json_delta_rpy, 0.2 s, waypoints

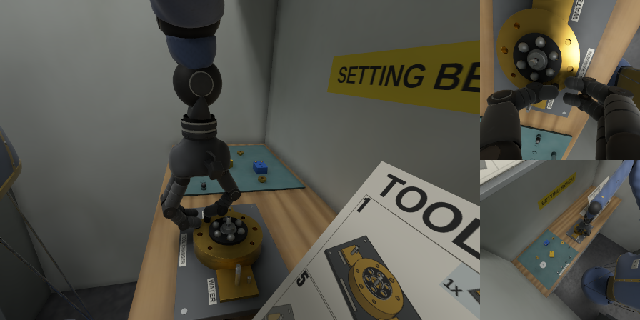R 528 -301 50, 2 0 -100, -99 12 -2, 8, tips 0 -14 153, 15 17 160, -15 16 160. Camera 394 -649 328, 49 79 -37, 86 -51 5

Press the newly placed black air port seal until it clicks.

{"arm": {"position": {"x": -3.7, "y": -0.2, "z": -7.3}, "rotation": {"roll": 0.0, "pitch": 0.9, "yaw": 0.0}, "grip": 0.11, "thumb": {"thumb_x": 0.0, "thumb_y": -9.5, "thumb_z": 11.5}, "index": {"index_x": 0.0, "index_y": -0.3, "index_z": -0.2}, "middle": {"middle_x": 0.0, "middle_y": -0.3, "middle_z": 0.2}}}
